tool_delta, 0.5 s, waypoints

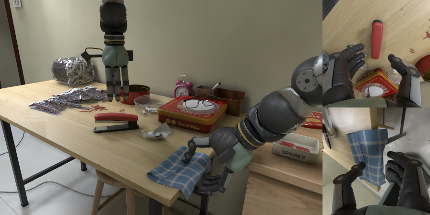R 94 312 437, -53 78 34, 65 62 -43, 52, tips 0 -35 145, 23 34 147, 0 34 146, -23 34 147. L -138 186 663, -1 100 0, -28 0 96, 56, tips 0 38 145, 23 -36 147, 0 -36 146, -23 -36 146. Camera 314, 1 33 94, 100 -2 0

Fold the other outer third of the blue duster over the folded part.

R499507501503500501500t500500500i500501500m500500501r500500500 L499500500500500500501t500500500i500500500m500500500r500500500
